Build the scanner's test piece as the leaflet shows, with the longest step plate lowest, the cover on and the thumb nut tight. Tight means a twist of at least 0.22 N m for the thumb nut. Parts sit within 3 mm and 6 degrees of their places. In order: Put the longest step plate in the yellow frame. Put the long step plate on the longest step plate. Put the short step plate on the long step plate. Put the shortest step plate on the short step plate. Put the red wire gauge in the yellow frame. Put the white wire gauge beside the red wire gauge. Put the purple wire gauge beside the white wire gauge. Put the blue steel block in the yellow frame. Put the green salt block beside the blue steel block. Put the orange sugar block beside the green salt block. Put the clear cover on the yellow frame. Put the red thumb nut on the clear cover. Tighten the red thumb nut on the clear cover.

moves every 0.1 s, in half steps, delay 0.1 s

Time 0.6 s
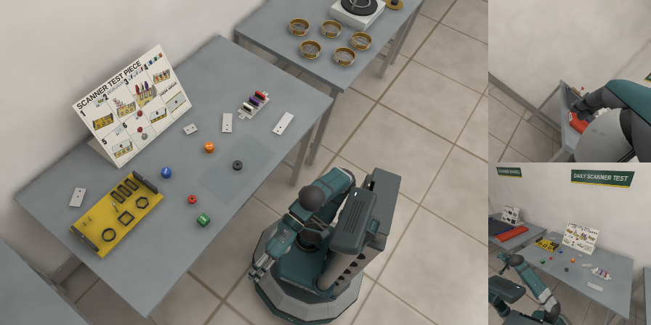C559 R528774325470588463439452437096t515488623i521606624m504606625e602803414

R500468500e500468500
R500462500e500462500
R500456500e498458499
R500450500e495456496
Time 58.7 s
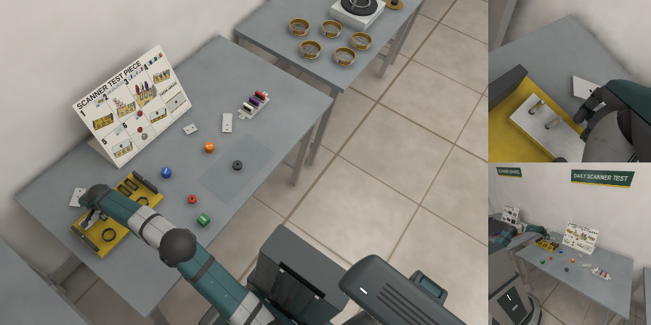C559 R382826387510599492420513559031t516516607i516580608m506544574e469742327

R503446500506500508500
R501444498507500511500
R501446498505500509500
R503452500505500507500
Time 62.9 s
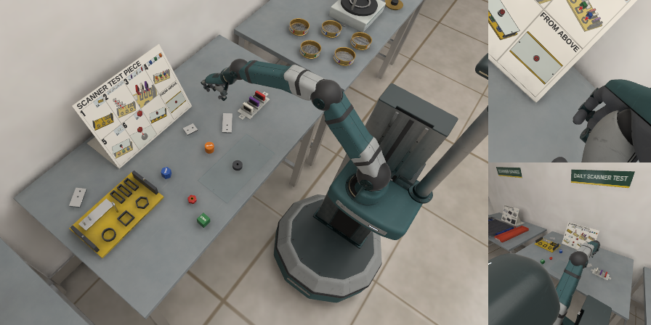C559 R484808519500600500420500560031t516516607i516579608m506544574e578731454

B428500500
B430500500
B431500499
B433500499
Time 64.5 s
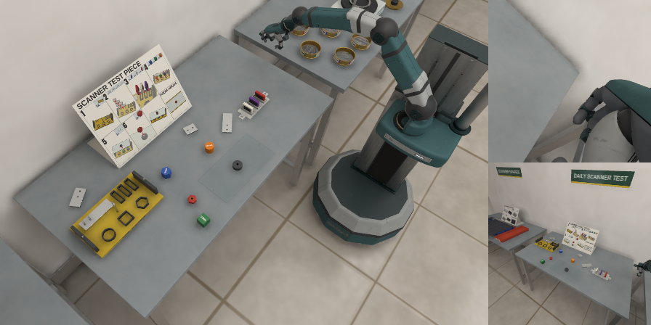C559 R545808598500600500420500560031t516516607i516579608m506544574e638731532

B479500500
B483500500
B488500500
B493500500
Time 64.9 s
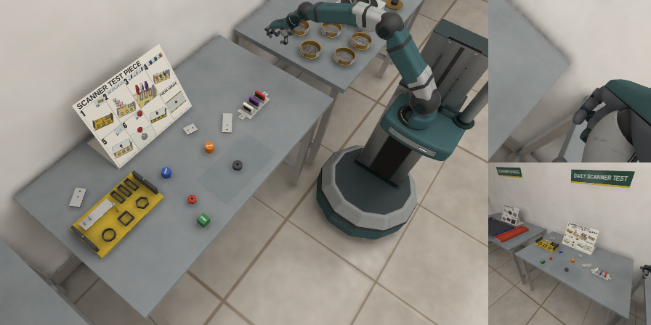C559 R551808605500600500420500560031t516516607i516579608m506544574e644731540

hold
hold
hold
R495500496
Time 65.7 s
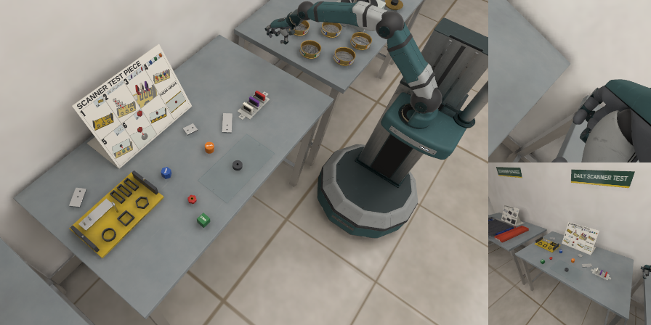C559 R550808605500600500419500559031t516516607i516579608m506544574e644731541

R468500466500492500500
R462500458500492500500
R455502450500490500500
R450500444500488500500
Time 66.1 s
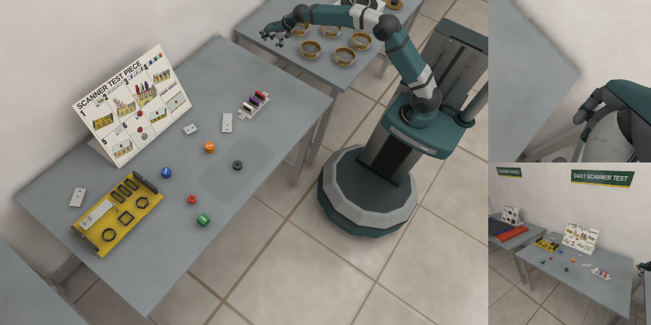C559 R543808598500600500416500554031t516516607i516579608m506544574e641733539

R448500437500488500500
R446502433500488500500
R446504430500486500500
R447504426500486500500
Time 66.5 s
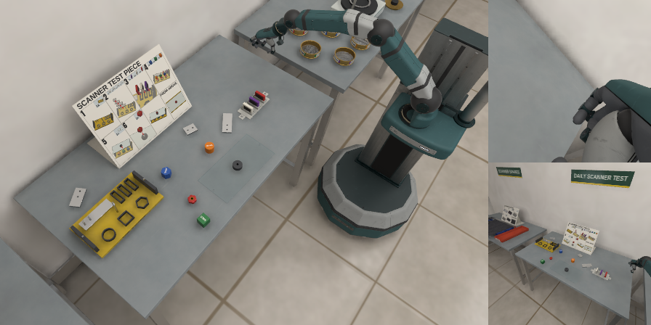C559 R532808585501600500412501547031t516516607i516579608m506544574e635736535

R450502423500486503500
R454500421499486502500
R453500418500486500500
R455502416500486500500
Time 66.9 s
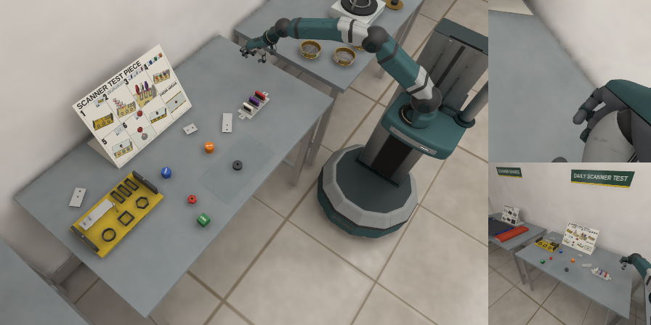C559 R521809570500600500407500537031t516516607i516579608m506544574e630740530

R456502415499486502500
R456500415499488502500
R456502412500486500500
R459502412500486500500
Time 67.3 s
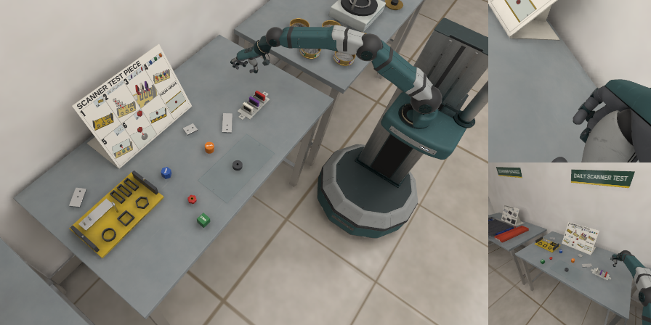C559 R512809552500600500404500528031t516516607i516579608m506544574e625745524

R464500411500486500500
R468500412500486500500
R468502412499488502500
R468502409499488502500
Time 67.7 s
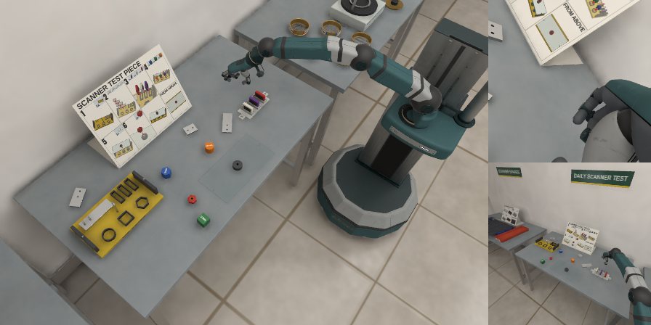C559 R504809534501600500401501517031t516516607i516579608m506544574e620751517

R471504406500486500500
R475508410500486500500
R479516418500488500500
R488532433499490502500
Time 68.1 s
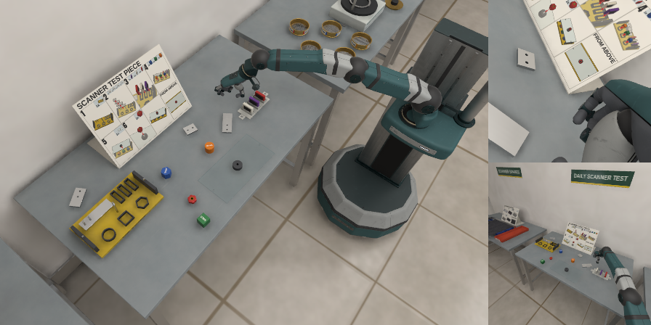C559 R498810515501600500400501507031t516516607i516579608m506544574e615761509

R495548447499494502500
R500548459499496502500
R501542467500496500500
R502532476500496500500
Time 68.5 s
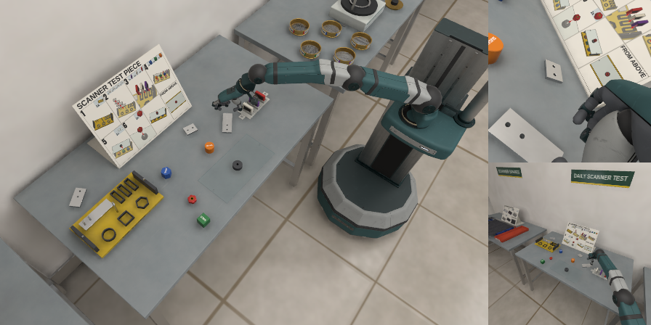C559 R496819503500600500400500502031t516516607i516579608m506544574e613764505

R502526481
R500518487500498500500
R499514492
R499506494
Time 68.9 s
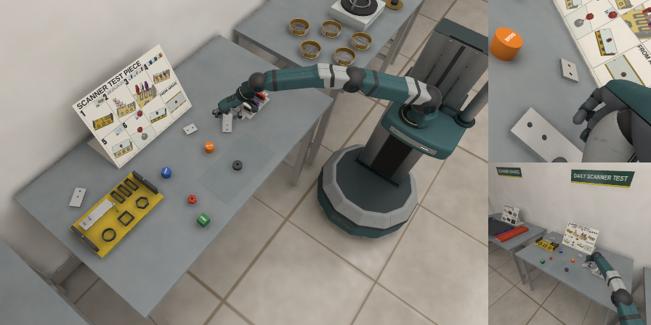C559 R496825499500600500400500500031t516516607i516579608m506544574e613765503

hold
hold
hold
R500500500
hold
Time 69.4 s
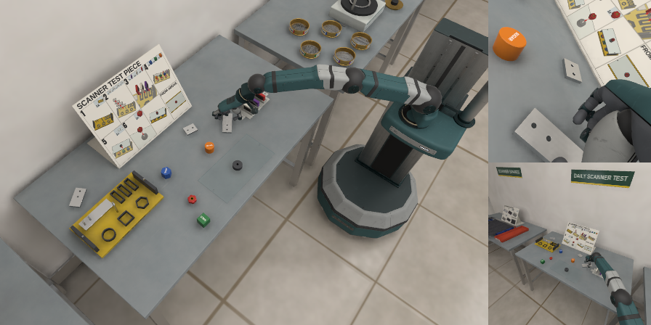C559 R496826498500600500400500499031t516516607i516579608m506544574e613765503

hold
R500500503
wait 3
R500502500
R500504500
R498508499
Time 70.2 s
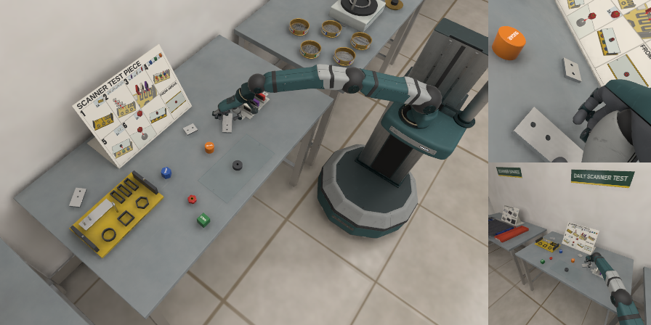C559 R496826498500600500400500500031t516516607i516579608m506544574e613765503

R498510499
R500512500
R502512501
R500512500
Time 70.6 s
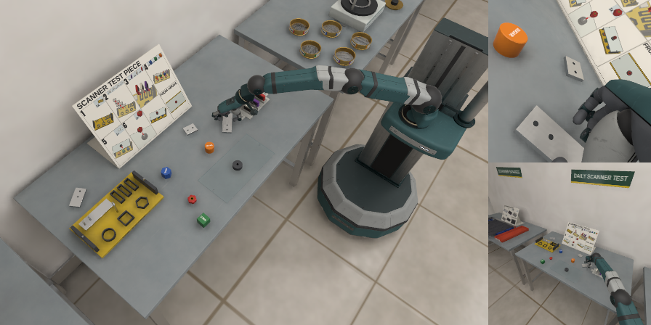C559 R496828498500600500400500499031t516516607i516579608m506544574e613767503

R501512498
R501512498
R500510500
R500510500
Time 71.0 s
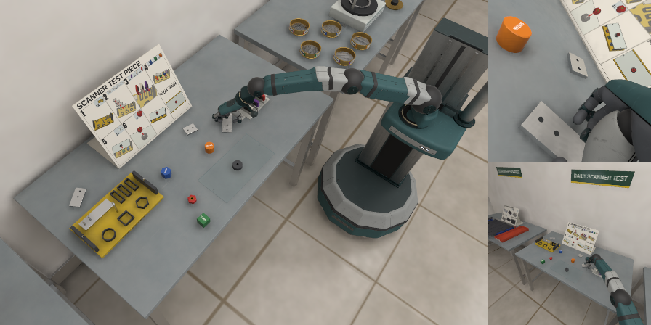C559 R496830498500600500400500499031t516516607i516579608m506544574e613767503

R500508500
R500504500
R500502500
R500502500
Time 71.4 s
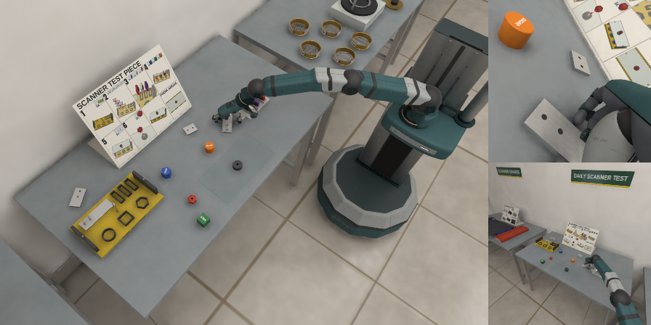C559 R496832498500600500400500499031t516516607i516579608m506544574e612768503

R500502500
hold
R500502500
hold
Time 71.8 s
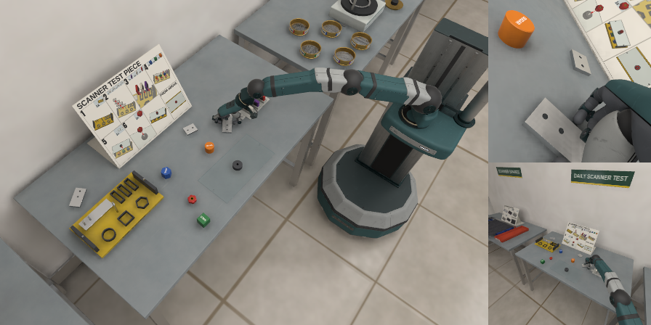C559 R496833498500600500400500499031t516516607i516579608m506544574e612768503

R500502500
R500504500
hold
R500500500
Rt500499500i500499500
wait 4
R502500501i500500499
Rt499500500
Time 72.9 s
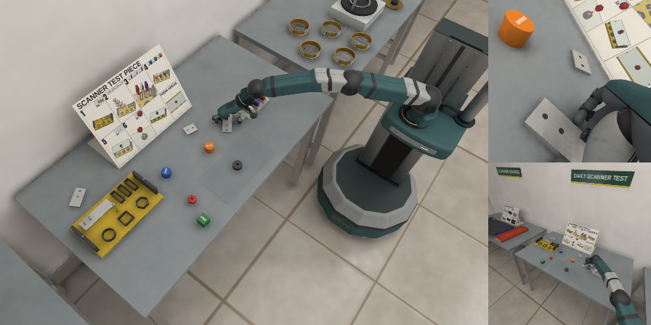C559 R496833498500600500400500499031t516515607i516578608m506544574e612768503

R502502501i500501500
R500504500
hold
R500504500
hold
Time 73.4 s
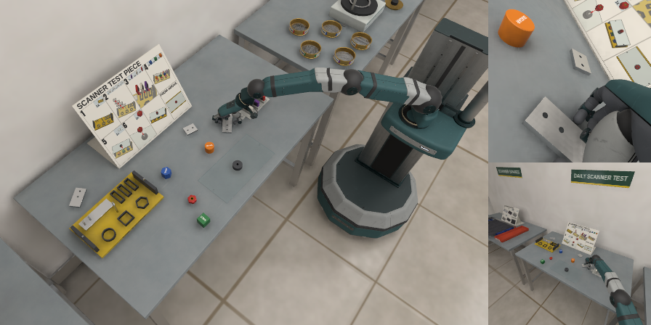C559 R496833498500600500400500500031t516515607i516578607m506544574e612768503

hold
Rt501505499i501495500
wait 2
R500504500t500504500i500495501
Rt500503500
Rt500500501i500500501
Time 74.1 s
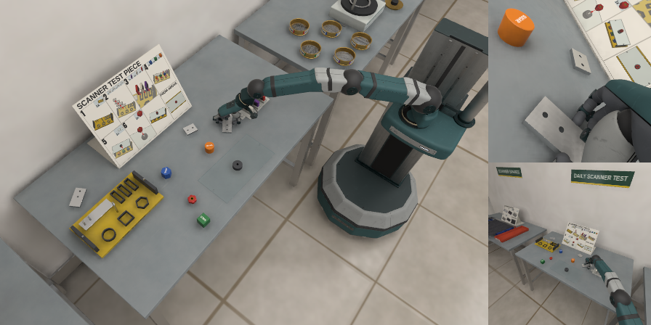C559 R496833498500600500400500500023t516521606i517573607m506544574e612768503

Rt500500499i500499500
Rt500502499i500497499m500500497
hold
Rt501504499i501496499m500500497
Rm500500497
Rm500500497
Ri500496500m500500497
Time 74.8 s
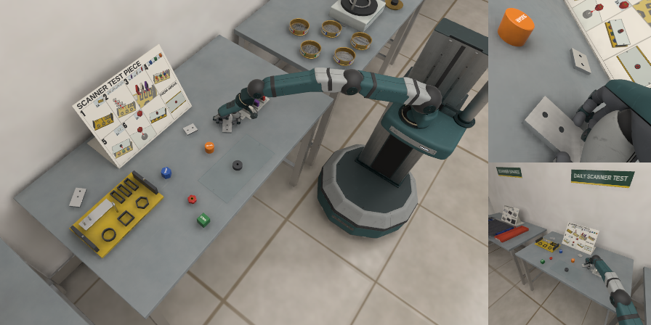C559 R496833498500600500400500500022t517521606i517572607m506544570e612768503

Rt500503500m500500497
R501502498
R501500498m500500497
R500498500
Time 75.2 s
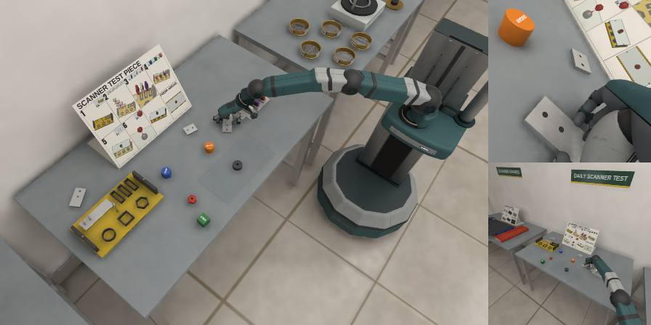C559 R496833498500600500400500500022t517521606i517572607m506544566e612768503

R500496500
R500492500
R502486501
R502484501
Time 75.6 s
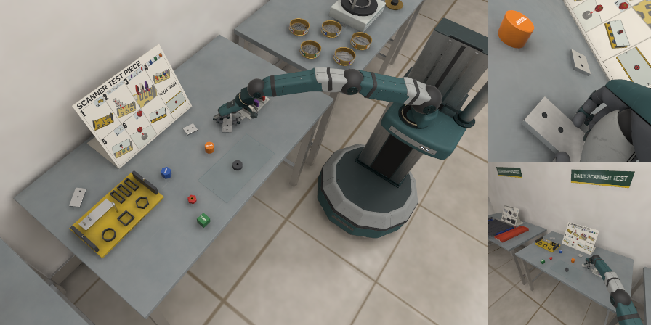C559 R496832498500600500400500500022t517521607i517572608m506544564e612767503

R502486501
R500484500
R498482499
R498480499
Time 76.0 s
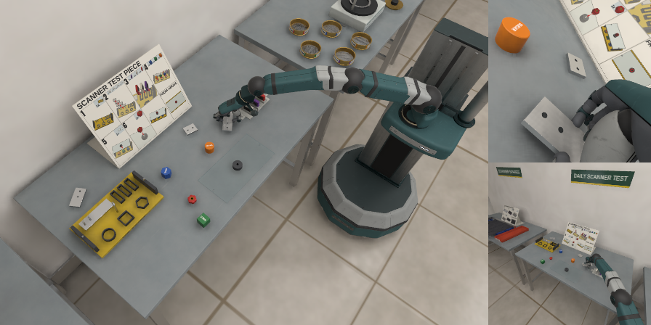C559 R496829498500600500400500500022t517521607i517572608m506544564e613766503

R500482500
R500480500
R500480500
R500480500
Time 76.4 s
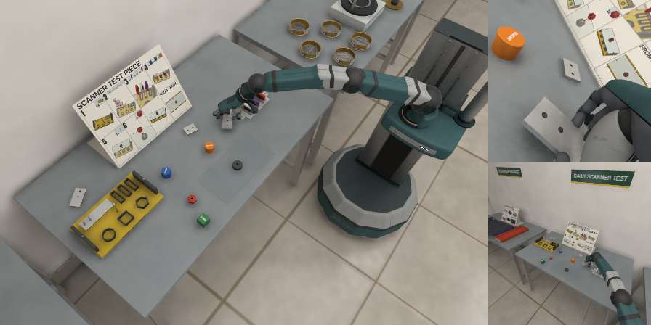C559 R496825498500600500400500500022t517521607i517572608m506544564e613765503

R502480501
R503482500
R501484498
R500486497
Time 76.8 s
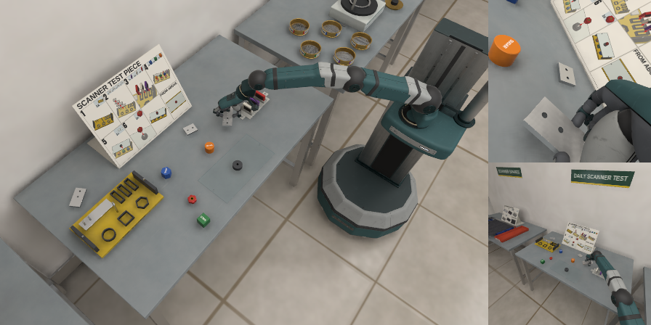C559 R496821498500600500400500500022t517521607i517572608m506544564e613764503

R500488500
R500492500
R500494500
hold
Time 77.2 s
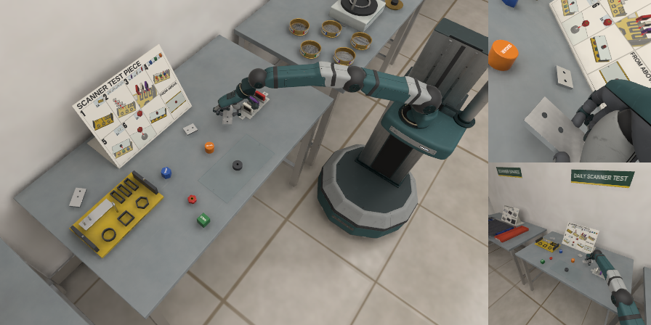C559 R496819498500600500400500500022t517521607i517572608m506544564e613764503

hold
R502498504
R501498508
R501498511
R503498513500502500500
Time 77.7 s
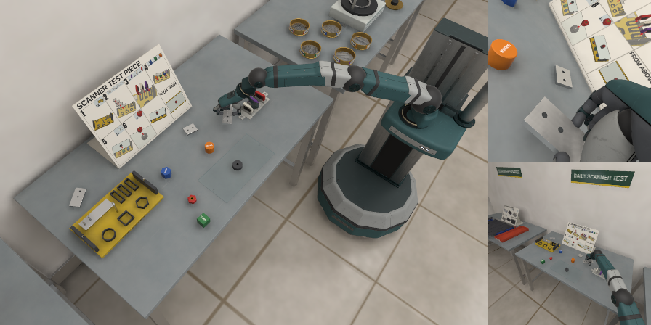C559 R496818499500600500400500500022t517521607i517572608m506544564e614764503

R505496517
R505494522500504500500
R507496526500504500500
R507496529500504500500
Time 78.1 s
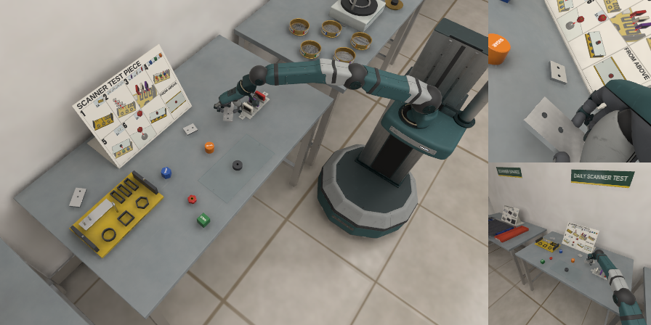C559 R497818503500600500400500501022t517521607i517572608m506544564e614761505

R508496535500504500500
R510496539500506500500
R510494542500506500500
R512492546500506500500
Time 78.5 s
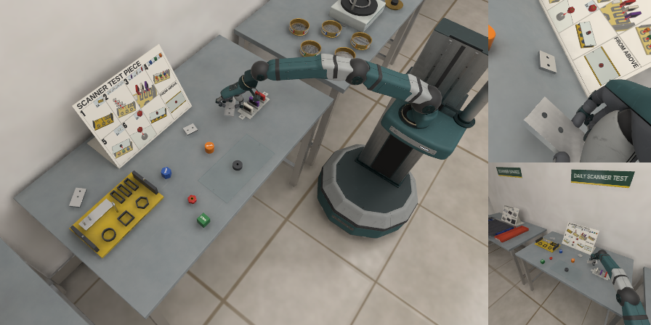C559 R499817510500600500400500505022t517521607i517572608m506544564e616757507

R514494550500508500500t499503499m500501499
R514492555500508500500
R517492561500508500500
R519492562500510500500
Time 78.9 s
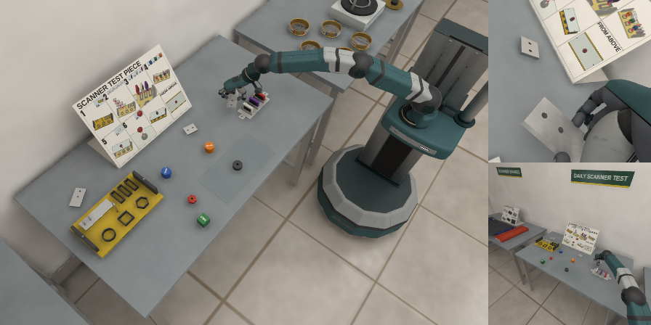C559 R501816520500600500401500511022t516521607i517572608m506545564e618753512

R523492563500510500500
R523492563500510500500
R525492564500510500500
R525494564501510498500
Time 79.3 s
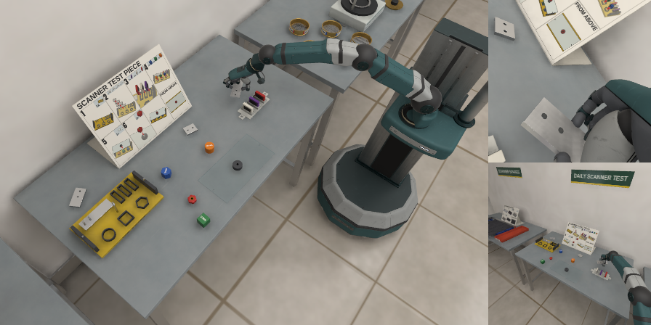C559 R506815533500600500402500518023t516521607i517572608m506545564e621748517

R526492563501510498500
R526490563500510500500
R529490560500510500500
R530494561501510498500
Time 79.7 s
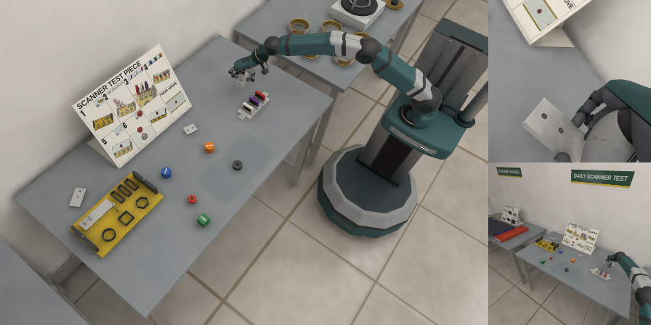C559 R511813547500600500403500525022t516521607i517572608m506545564e625744521

R529492560501510498500
R530494558500510500500
R533492558502510501500
R534492556500510500500
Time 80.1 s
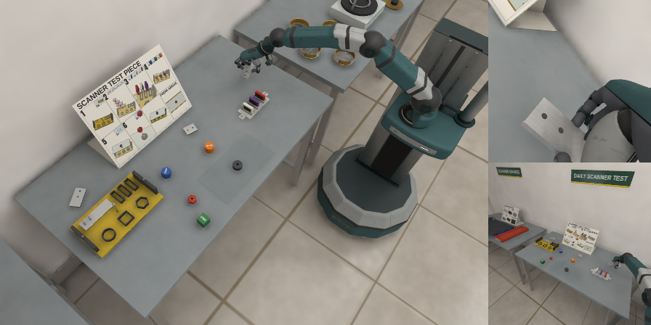C559 R518812559500600500405500532022t516521607i517572608m506545564e628741526

R534494556501510498500
R534494553501510498500
R535492549500508500500
R534492546500508500500
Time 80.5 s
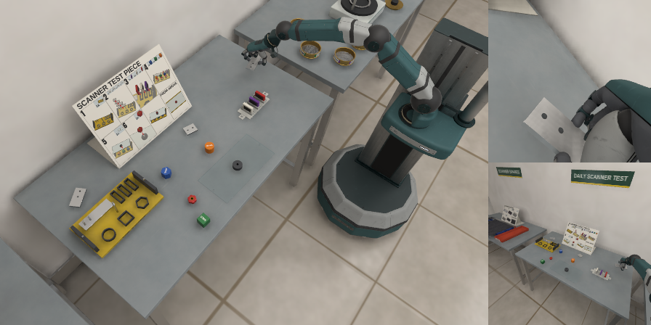C559 R525810571500600500408500539022t516521607i517572608m506545564e632737530

R531494544500508500500
R530496540500508500500
R526494534501506498500
R524494530501506498500
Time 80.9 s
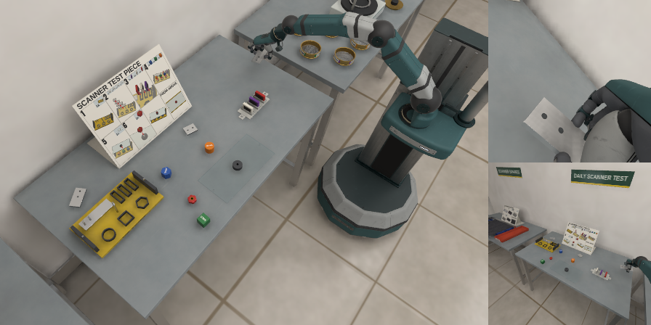C559 R532809580500600500410500544022t516521607i517572608m506545564e636734532

R521498528500506500500
R519498524
R518496520500504500500
R516496515500504500500
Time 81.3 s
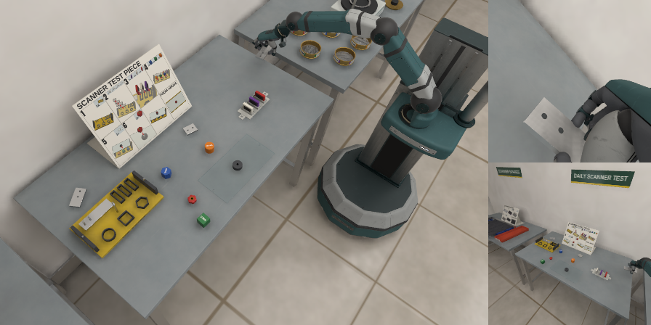C559 R536809585500600500412500548022t516521607i517572608m506545564e638733534

R513496513
R508498512500502500500
R508498509
R508498509500502500500
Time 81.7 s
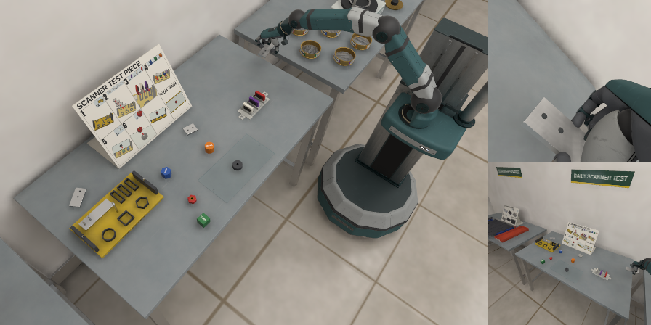C559 R539808588500600500413500550022t516521607i517572608m506545564e640732535

hold
hold
hold
B501500500
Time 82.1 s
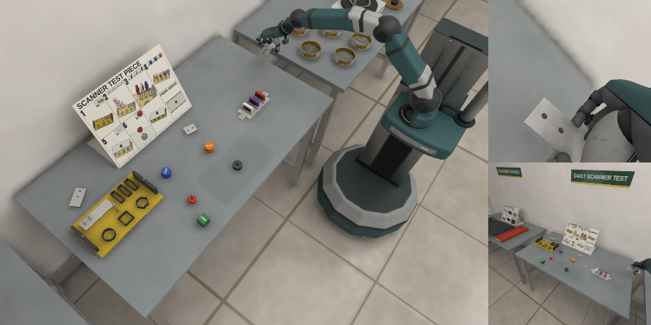C559 R540808589500600500414500550022t516521607i517572608m506545564e640731535

B504500500
B508500500
B513500500
B518500500
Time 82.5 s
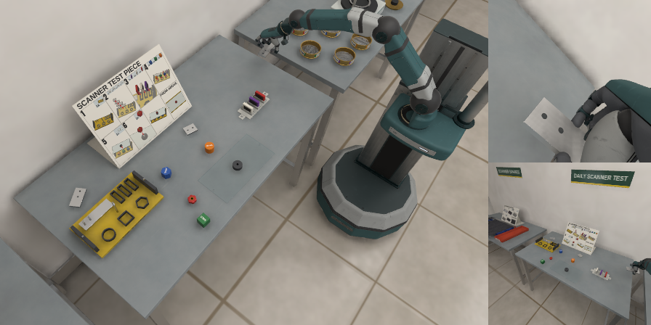C559 R538808588500600500414500550022t516521607i517572608m506545564e639731534

B522500500
B526500501
B530500501
B535500500
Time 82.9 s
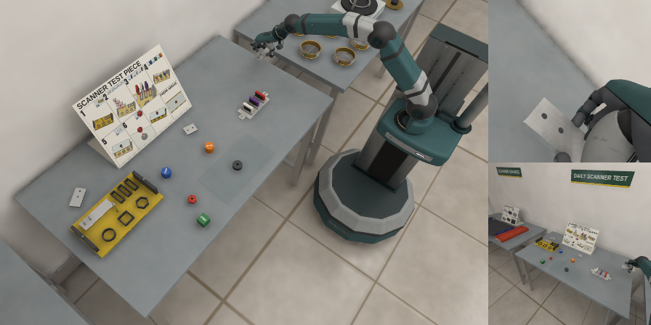C559 R532808579500600500413500550022t516521607i517572608m506545564e634731527

B539500500
B542500500
B546500501
B550500501
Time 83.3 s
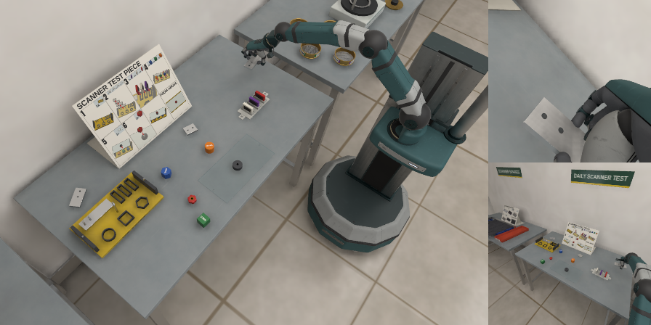C559 R522808566500600500413500550022t516521607i517572608m506545564e624731514

B553500501
B556500500
B559500500
B562500501
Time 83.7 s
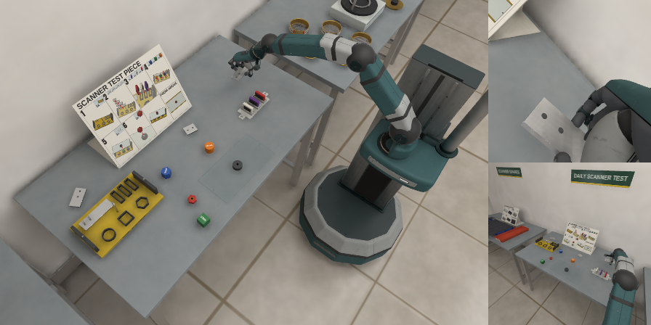C559 R507808547500600500413500550022t516521607i517572608m506545564e610731496

B565500501
B567500501
B569500501
B570500501
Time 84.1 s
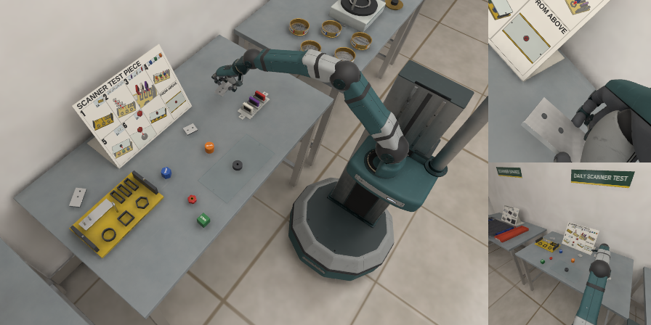C559 R490808524500600500413500550022t516521607i517572608m506545564e593731474

B572500501
B574500501
B575500501
B575500500
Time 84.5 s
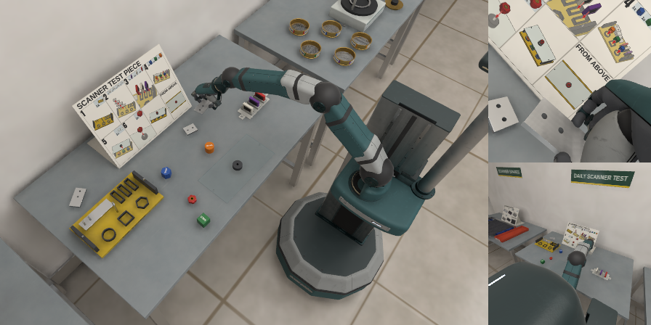C559 R471808499500600500413500550022t516521607i517572608m506545564e574731449

B576500500
B576500501
B576500501
B576500501
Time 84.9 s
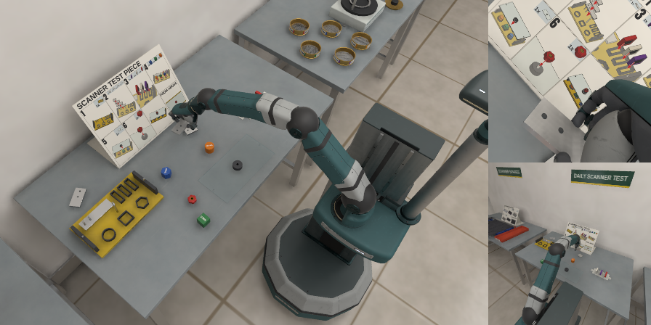C559 R451808472500600500413500549022t516521607i517572608m506545564e554731423

B575500501
B574500501
B573500501
B572500501
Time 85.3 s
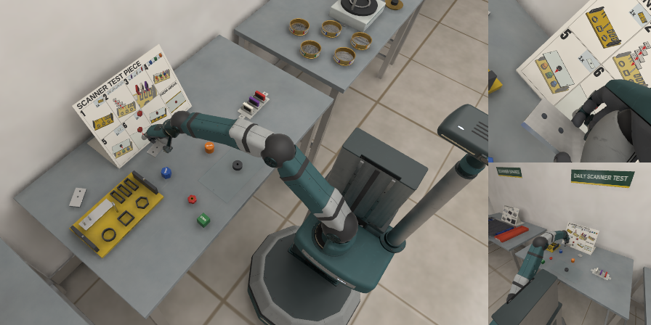C559 R431808446500600500413500549022t516521607i517572608m506545564e534731397

B571500501
B569500501
B567500500
B564500500
